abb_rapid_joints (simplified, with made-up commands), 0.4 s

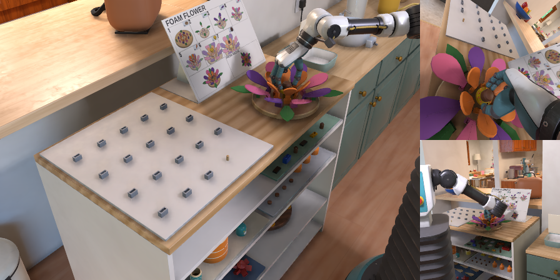R joints -2 54 100 57 -57 -5, 445 -461 75, -1 -1 -100, 98 22 -1, 41, tips 15 18 124, 24 74 125, 6 75 125, -10 40 66, -22 39 59. Torso joints 397. Base. Camera 796 781 774, -6 -80 -59, -100 8 -2
MoveAbsJ [-1.6,54.1,99.9,56.8,-57.2,-5.4], v10, fine, tool0;
g_MoveTo 41.1;
Set_thumb [14.7,18.4,124.0];
Set_index [23.9,74.3,125.3];
Set_middle [6.3,74.8,125.2];
Set_ring [-10.3,40.4,65.9];
Set_little [-21.7,39.3,59.4];
Set_torso [397.1];
Set_base [0.0,0.0,0.0];

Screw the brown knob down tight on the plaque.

MoveAbsJ [15.8,50.5,81.3,80.0,-79.7,-58.1], v300, fine, tool0;
g_MoveTo 41.6;
Set_thumb [14.6,18.5,124.0];
Set_index [23.2,74.3,125.3];
Set_middle [5.8,74.9,125.2];
Set_ring [-10.3,41.1,65.8];
Set_little [-21.7,39.5,59.0];
Set_base [0.0,-0.1,0.0];
